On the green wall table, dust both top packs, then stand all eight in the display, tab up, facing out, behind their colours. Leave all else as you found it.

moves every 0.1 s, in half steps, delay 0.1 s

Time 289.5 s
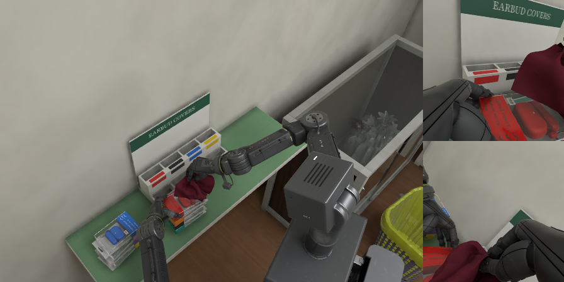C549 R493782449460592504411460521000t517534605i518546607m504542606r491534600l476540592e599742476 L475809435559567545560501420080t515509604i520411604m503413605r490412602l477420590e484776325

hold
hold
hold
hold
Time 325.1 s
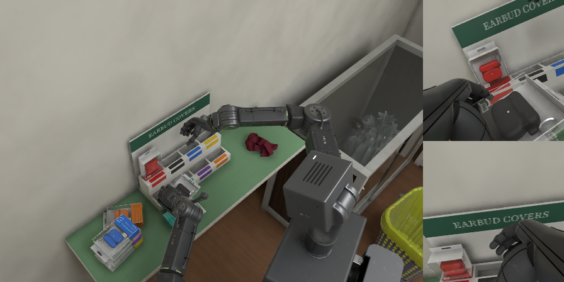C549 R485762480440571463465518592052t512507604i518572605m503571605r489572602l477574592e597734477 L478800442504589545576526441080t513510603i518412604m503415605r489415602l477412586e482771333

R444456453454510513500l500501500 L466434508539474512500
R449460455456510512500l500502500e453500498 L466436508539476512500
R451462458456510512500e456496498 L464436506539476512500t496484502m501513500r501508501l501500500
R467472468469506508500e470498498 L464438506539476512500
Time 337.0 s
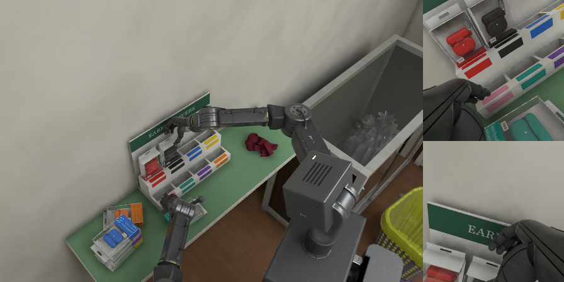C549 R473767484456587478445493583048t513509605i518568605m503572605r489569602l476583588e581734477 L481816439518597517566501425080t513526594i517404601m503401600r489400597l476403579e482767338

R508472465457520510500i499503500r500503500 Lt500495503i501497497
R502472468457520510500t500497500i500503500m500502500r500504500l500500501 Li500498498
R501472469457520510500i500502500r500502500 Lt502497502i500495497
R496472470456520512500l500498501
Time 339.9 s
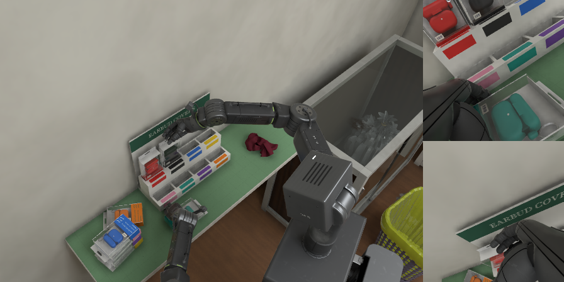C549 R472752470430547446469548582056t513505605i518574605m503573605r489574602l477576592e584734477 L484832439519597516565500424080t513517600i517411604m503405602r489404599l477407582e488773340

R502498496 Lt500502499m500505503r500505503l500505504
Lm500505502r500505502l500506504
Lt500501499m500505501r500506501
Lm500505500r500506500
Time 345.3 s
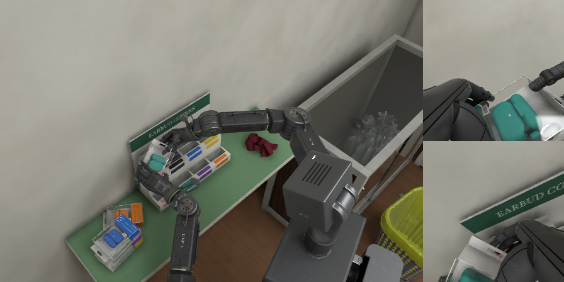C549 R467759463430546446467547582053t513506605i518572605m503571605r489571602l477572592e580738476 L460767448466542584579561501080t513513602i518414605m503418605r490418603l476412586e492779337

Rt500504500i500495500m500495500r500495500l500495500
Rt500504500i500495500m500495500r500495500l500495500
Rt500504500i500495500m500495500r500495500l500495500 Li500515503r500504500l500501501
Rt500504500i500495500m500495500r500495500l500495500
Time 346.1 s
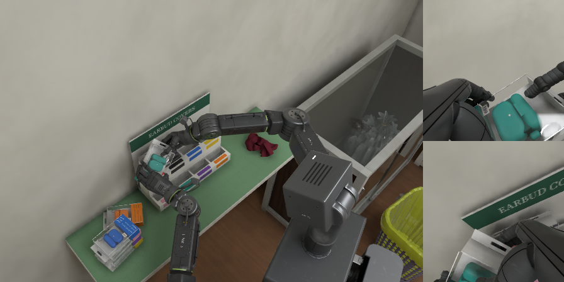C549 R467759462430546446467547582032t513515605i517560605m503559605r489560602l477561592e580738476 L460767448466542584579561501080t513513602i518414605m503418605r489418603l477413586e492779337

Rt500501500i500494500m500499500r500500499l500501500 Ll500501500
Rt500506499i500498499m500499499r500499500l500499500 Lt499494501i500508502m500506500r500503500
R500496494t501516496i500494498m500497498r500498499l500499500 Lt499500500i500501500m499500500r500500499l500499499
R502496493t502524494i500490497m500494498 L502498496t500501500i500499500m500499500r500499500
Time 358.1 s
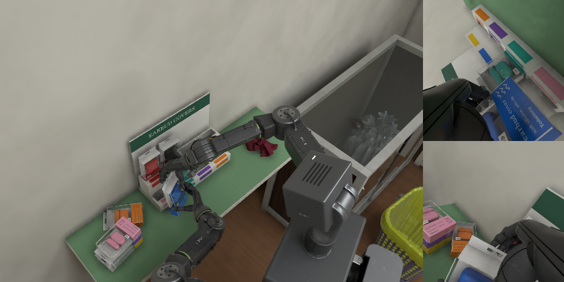C549 R475784444487596475408498539055t513505605i518573606m503572606r490572602l477572593e572735475 L481803443407516532467499406080t512513602i517411604m503416606r489416602l476418589e483761346

R504506496t500503500i500496500m500495500r500495500l500497500
Ri500496500m500495500r500495500l500494500
Ri500496500m500494500r500495500
Rt500503500i500495500m500494500r500495500l500496500
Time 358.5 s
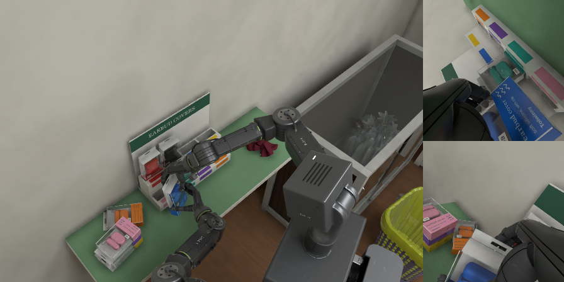C549 R476786444486596474408497539046t513508605i518568606m503565606r490566602l477568592e573736475 L481803443407516532467499406080t512513602i517411604m503416606r489416602l476418589e483761346

Ri500495500m500494500r500495500l500495500
Rt500504500i500494500m500494500r500494500l500495500
Rt500504500i500494500m500494500r500494500l500495500
Rt500505500i500494500m500499500r500494500l500495500
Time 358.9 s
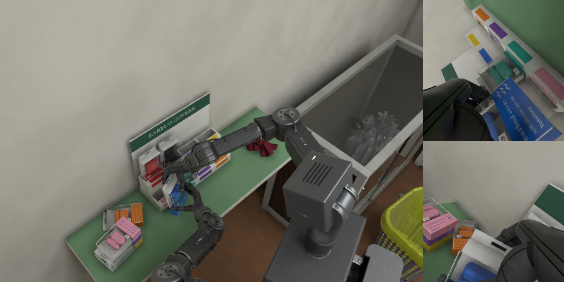C549 R476786444486596474408497539037t513511605i518562606m503559606r490560602l477561592e573736475 L481803443407516532467499406080t512513602i517411604m503416606r489416602l476418589e483761346

Rt500506499i500493499r500494500l500495500
Rt500506499i500493499r500500499l500498500
Rt500502500i500494500l500501500 Lt498478504i500510502m501507500r501506501
Rt500509499i500497499m500497499r500497499l500499500 L500498497
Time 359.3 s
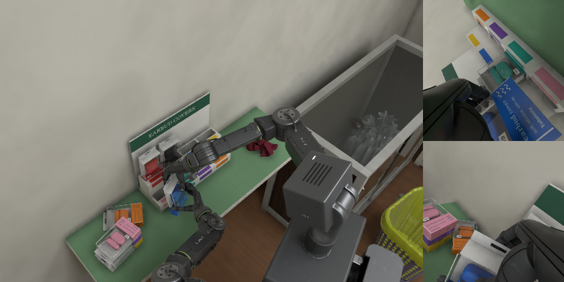C549 R475786444486596475408497539030t513514605i518555605m503558606r489556603l477558592e573736475 L481803443407516532467499406080t512513602i518411604m503416606r489416602l477417589e483761346

Rt501517497i500493498m500494498r500498499l500499500
Rt502525493i499489495m501493497r500497499 Li499507502m501508500
Ri499488496r500496499l500498500
Rt502524493i499487496m501493498r501497499
hold
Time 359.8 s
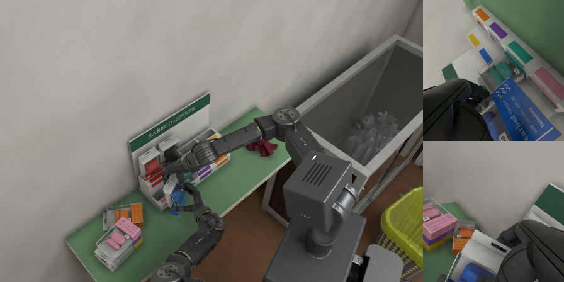C549 R476786444487596474408498539027t513517604i517555605m504556605r489557602l477558592e573736475 L481803443407516533467499406080t512512602i517413605m504416606r490416602l477417589e483761346

Rl501497500
Ri500486496
R500498497
Lt499486503i500505501m500505500r500504501
R502498496 L503498497t500497501i500501500m500501500r500501500l500501500
R504500496 L504498499t500501500i500499500m500499500r500499500l500499500
R506500494 L506498497t500501500i500498500m500499500r500498500l500498499
L514496495t499501499i500498499m500498500r500498500
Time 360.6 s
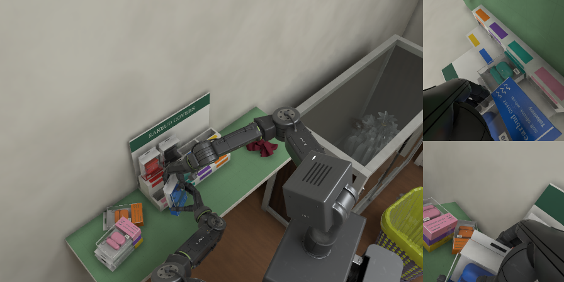C549 R476786444487596474408498539026t513516604i518555606m504555605r490557602l477558592e573736475 L481803443407516533467499406080t513514602i517412604m503415606r489415602l477418589e483761346

R504498496 L537492487t500501499i500498499m500497500r500497500l500497499e509522492
R504490502497502503500 L556488480502500493500t500503498i500494497m500493498r500493498l500494496e515540481
R504470521491508511500 L553486477503498480500t500507496i500486492m500488494r500489495l500490493e513548468
R498446541487512521500r500499500l500498499 L534484478506496469500t500498501i500496498m500496499r500496499l499494497e508542462
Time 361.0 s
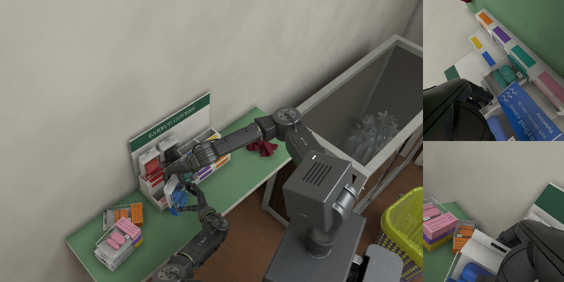C549 R476786444486596474408497539026t514516604i518555606m504555605r490556602l477557592e574736475 L486802441407517532467499406080t512517600i517411604m503412605r489411602l477415587e484764345

R486422558487516527500 L510484479508494459500t500501499i500491495m500494497r500494497l499493495
R479406567488518528500 L491484479510492455500t500497502i501499499m500500501r501500500l499498498
R479396573489520527500 L472482477510490455500t500504498i501492495m500494496r500494496l500494495
R486392577492520524500 L460480475510488455500t500500499i501498499m500501500r500501500l500499500
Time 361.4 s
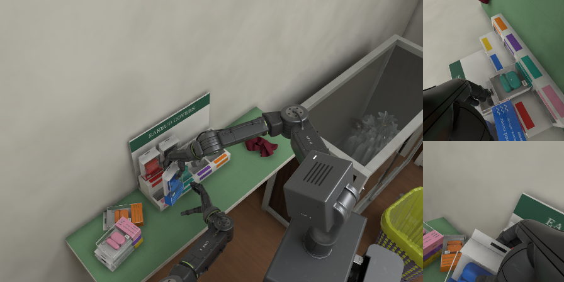C549 R474775452472591469412489547026t514516604i518555606m504555605r490556602l477556591e579734476 L489800438411535531471509405080t513518600i517405602m503404602r489404599l476407582e484769339

R500394583497520520500e531470506 L450478473508486456500t499503497i500493495m500496497r500496497l500496497
R515400591500520517500e537466506 L440478472508484456500t500498500i500500499m500502501r500501501l500501501
R532410597501518513500 L431478469508482456500t500501499i500496497m500499499r500498499l500499499
R546422600504518510500 L423476466509480458500
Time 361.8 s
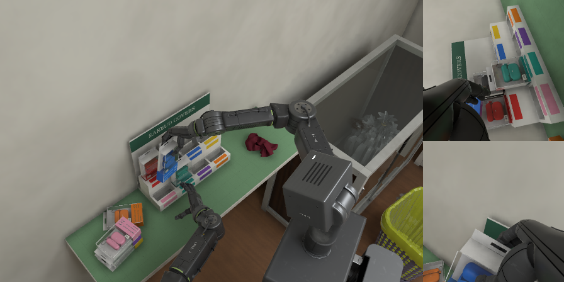C549 R473758466458586470420480557026t514516604i518555606m504555605r490556602l477556591e585730477 L482798434421555526482519404080t512519598i518403601m503401600r490401597l476404580e480768332

R556434602508518509500 L416476464508478459500
R566446603511520506500 L412476463507476461500i500496497
R573460602513522505500t499524493l501499500 L409476460507474461500e475470463
R578476599516522502500 L409476460507472461500
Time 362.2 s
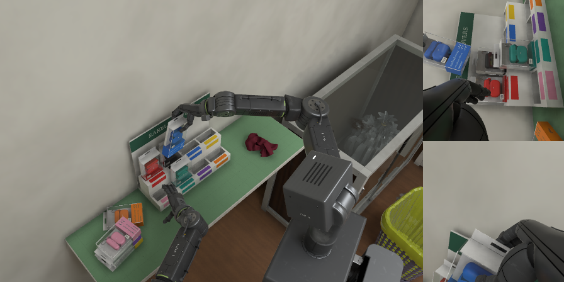C549 R481747484451584478428474564026t514516604i518555606m504555605r490556602l477556591e594727478 L469795429434572520499526403080t513519598i518403601m503402600r490401597l476404580e476765325

R579500594521526499500 L410478458505472462500
R569528581524526496500 L410480458504470463500
R543564553523522495500 L415484457504470463500i500497498
R518594527517516495500 L418486457504468466500
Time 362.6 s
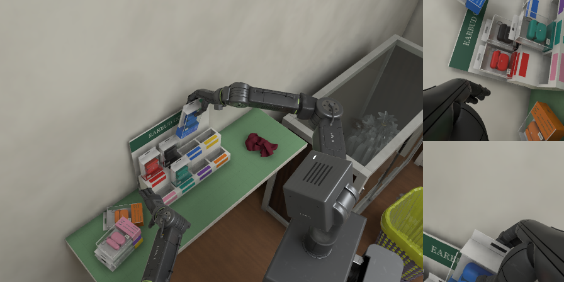C549 R493745500448585494437467570026t513516604i518555606m504555605r490556602l478557591e605727477 L454792422449585513520526406080t512520598i517403601m503402600r490401597l476404579e472760319

R501612507 L422490459504468466500
R494612500 L429494460502468468500
R494598497 L437498463501466466500
R496576496l500499500 L446504466501466466500e494484506
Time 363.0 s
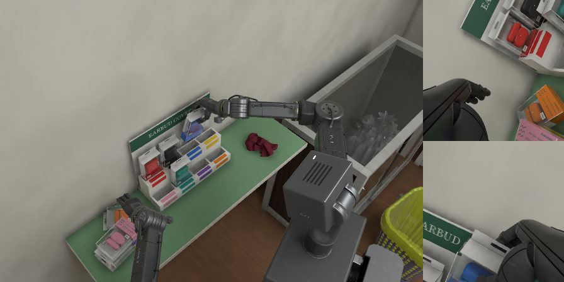C549 R495762505450587504441463572026t513517604i518555606m504555605r490556602l478556591e606731477 L441791416465593506542521412080t512520598i517403601m503401600r490401597l476404579e471757317

R499546496 L454510469501464469500
L461518474501464469500
L469528477499464470500
L478536483498466472500
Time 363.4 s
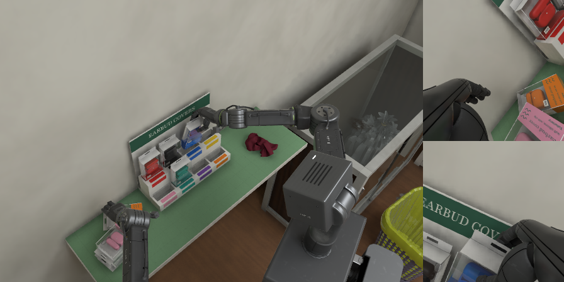C549 R494772505450587504441463572026t513517604i518555606m504555605r490556602l478557592e605734477 L433793411483598501562512422080t512520598i517403601m503401600r490401597l476404579e470755318

L486546488498472477500
L494548494497482486500
L500536497499490493500
hold
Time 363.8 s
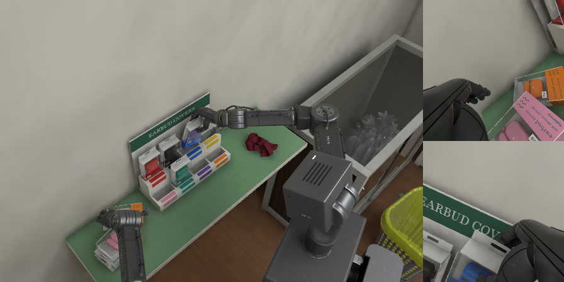C549 R494772505450587504441463572026t513517604i518555606m504555605r490556602l478557592e605734477 L430800409497600498575501433080t512520598i517403601m503401600r490401597l476404579e472757322

hold
L502500496
hold
R500498497t501523494r500499501l500499500
R492506500499496499500t500520495i500488496m499494498r500500501e486496503 L503522500500496500500
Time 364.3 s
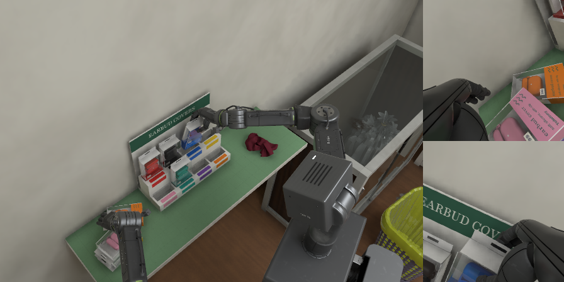C549 R494772505450587504441463572026t513517604i518555606m504555605r490556602l478557592e605734477 L431802409498600498576500435080t512520598i517403600m503401600r490401597l476404579e472758322

R480516502494490497500t500517496i500490496m499495498 L504552504500492500500
R479522504493490496500t500516497i500490497r500498500 L506568506500490500500
R486524503t500515497i499491498m500496499r500497499 L504566504501490501500
R496520498t500515497i499492498 L504550502501492501500
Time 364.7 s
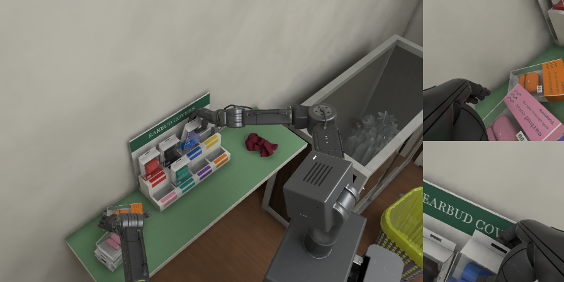C549 R492775505452588500438466571027t513516605i518555605m503555605r490556603l477556592e602733477 L431809410499600497578499438080t512520598i517402600m503401600r490401597l476404579e474761324

R503516497t500514497m501497499 L504536499501492501500i500501500m500500501r500501501l500501501
R511510495l499500500 L504522499t500496503i500513505m500504503r500505503l500505504
R520506495 L504512499m500505503
R516508496500500497500m500497499 L503506497i500504502m500506503r500506503l500505503
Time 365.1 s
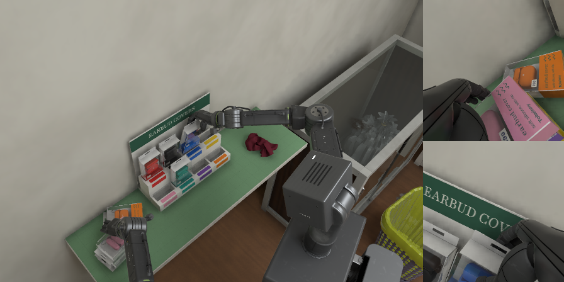C549 R492778506452588498437467570027t513515605i517555606m503555605r490555602l477556592e601734477 L431816411498600498581500441080t512519599i517407603m503402601r490402598l476405581e476764326

R504512499499500493500 Lt500502499m500505503r500505503l500504503
R487520501497500486500 Lm500505502r500504503l500504503
R474526502495500480500t500513498i500493498 Lm500505502r500504502
R470532504493502479500 Lm500505501r500506501l500504502
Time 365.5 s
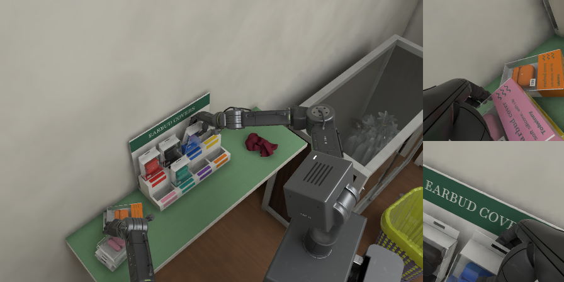C549 R493780506455589498436470571027t513515605i517554605m503555605r490555602l476556592e601734477 L432817411498600498581500441080t512520599i517412604m503409605r490408602l476411585e476765326

R472530505493502481500 L500498497m500505500r500506500l500503502
R480526505495500489500r500499500l500499500 Lm500505500
R487518504496500493500 Lm500505500r500504500l500499500
R494510503 Lm500505500r500504500l500501501
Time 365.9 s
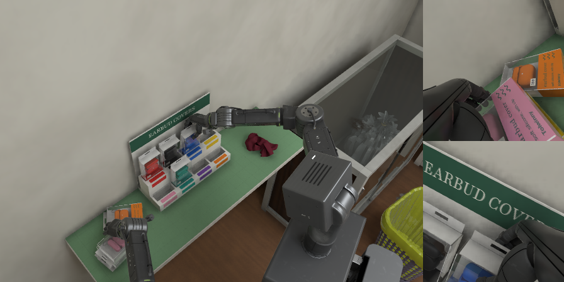C549 R488786507465593494434479572027t513515605i518554605m503555605r490555602l476556592e593735477 L431817411498600498581500441080t512521599i517412605m503415605r490415602l476415587e476765326

Lm500505500r500505500l500504502
Lm500505500r500504500
Lt500487506i500502501m500501500r500502500l500504502
Lt500482507i500504501r499500500
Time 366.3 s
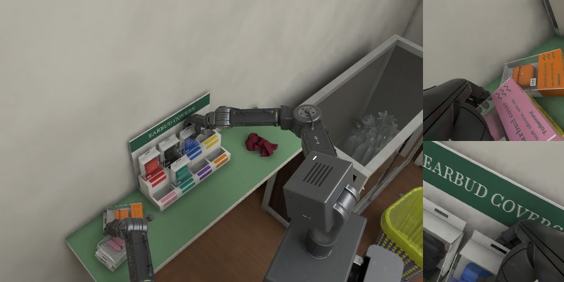C549 R488787507466594493433481572027t513515605i518554605m503554605r490555603l476556592e591735477 L432817410498600498581500441080t512522598i517412605m503419605r490419602l477418589e476765326

Lt500479508i500506502m500502500r500501500
Rt500509499i500496499m500499500 Lt500480506i500507502m500506500r500503500
Rt500502500i500499500r500499500 L501496499t499474506i500512503m500510500r501506501l500502501
R499498499t500499500i500501500m500501500r500501500l500501500 L503488497i500513503
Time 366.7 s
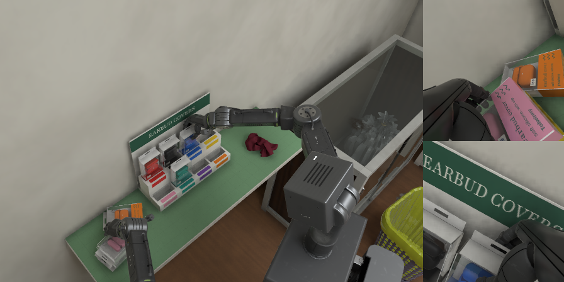C549 R488787507466594494433481572027t513515605i518554605m503554605r490555603l476556592e591735477 L432817410498600498581500441080t513517601i517413605m503418605r489418602l476418589e476764326

Rt500499500i500502500m500502500r500502500l500502500 L503474497
R497498500t500499500i500502500m500503500r500503500l500503500 L503460497500502503500l501503501
Rt500498500i500503500m500504500r500504500l500503500 L506450497497510511500t498474505m501509500e486478488
Rt500495500i500509500m500512500r500509500l500510500 L510446502494518522500e485476487
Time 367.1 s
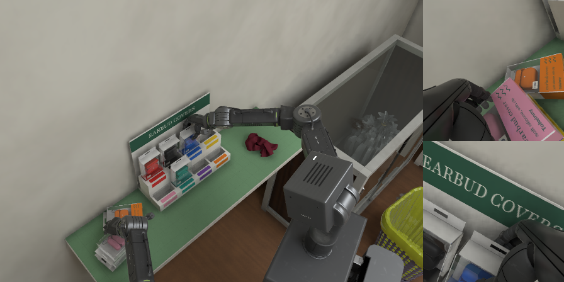C549 R488787508466594494434481572031t513512605i518556605m503554605r490557603l476558592e591736477 L432812410497600498581501441080t513516601i517415606m503418605r490418602l477419589e475764325

Rt500492499i500512500m500517500r500511500l501510500 L514452506491526531500t497475505i500510502l500500501
Rt500494499m500520500 L520460512489528535500l500502501
Rt500499500m500523500l500505500 L527470516488530537500m500510500l500501500
Rt500504500m500523499r500503499l500503500 L529478519488530537500t497477505l500503501
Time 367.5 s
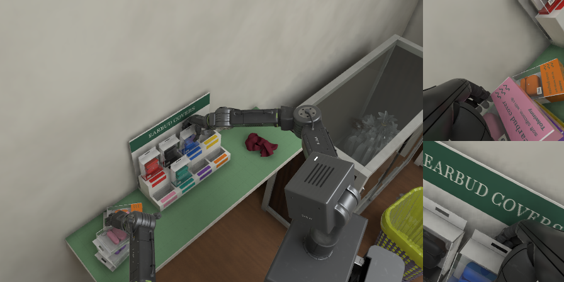C549 R488788507466594494434481572045t513505604i518568606m504557604r490568603l477568592e591736477 L434804411480598495571511430080t513515602i517415605m504418605r490418602l477419589e473760323

Rm500524499 L535484522488530537500
Rm500525498r500501500l500501500 L539490526489530535500
Rm500525498 L545496529489530535500t496477505l500499500
Rm500526497 L546500531488530537500
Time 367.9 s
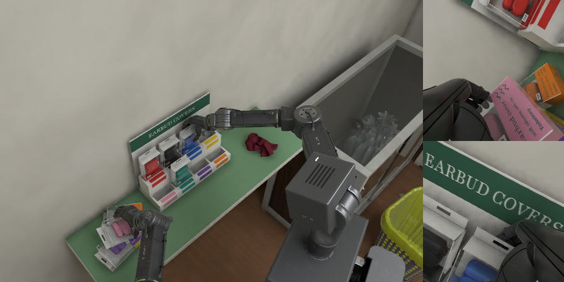C549 R488788506466594494434481573044t513509604i518569605m503562605r490570602l477571592e591736477 L439801415458591494554519418080t512516601i517416606m503419606r490418602l477422591e473760323

Rm500526497r500499500 L550504532488530537500
R494482508m500527496 L553506535488528537500
R496456507 L554510537488528537500e508506523
R496426501501496499500 L556512535489528538500t499478505l499500500e509506524
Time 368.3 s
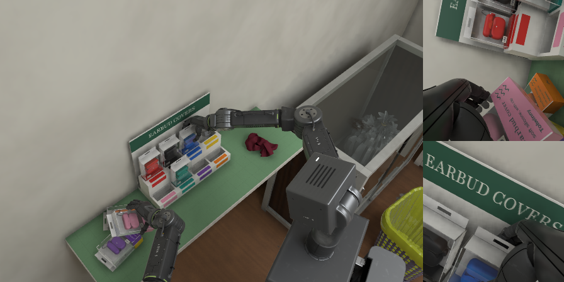C549 R489787506465594494434480573045t513509604i518569605m503565605r490569602l477571592e591736477 L447801420439579497535523409080t511515601i517416606m503418606r490418602l477421590e474762325

R490402484507492499500 L557512537489530538500
R482396461513486499500t500499500i500501500m500523496r500501500l500501500 L557512537488528537500
R468416429516480499500m501520496e499470501 L557512537488528537500
R460446400516478499500t500498500i500502500r500503500l500502500 L557510534488528537500
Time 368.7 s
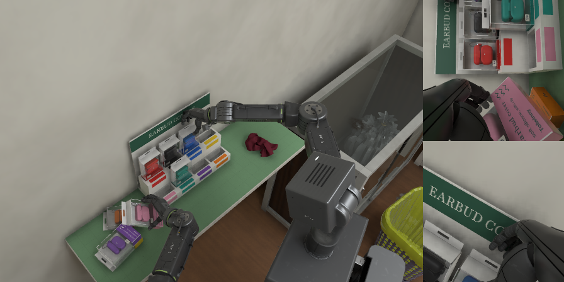C549 R488773503465594498432476569053t513509604i518569605m503580603r490569602l477571592e593732478 L456803426423564503515522404080t511515601i517416606m503418606r490418602l477421590e476763330

R459472379511478497500m501509499r500502500 L560508534489528538500t500479505
R462490368507478496500t500498500i500503500m500498501r500503500l500502500 L563504531488528539500
R471500365503478494500m500488503 L564502533488528539500
R473510365499478493500t500498500i500503500m500486503r500502500e452500496 L563502531488528539500e515498539
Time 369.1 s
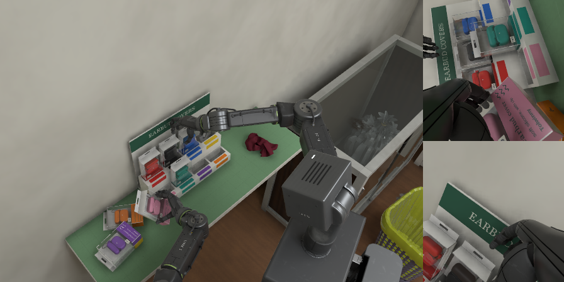C549 R480769485467594499424473559060t513507604i518571606m504588602r490572602l477574592e590730478 L465804433412547513495517402080t512515601i517416606m503418606r490418602l477421590e479764335

R478516367493478490500t500498500m500489502l500501500 L559502532489528538500
R479520371489476486500m500493501r500501500 L557502531489528538500
R484520374483474483500l500501500 L556498532488528537500
R487516382478474480500 L550498527488524534500
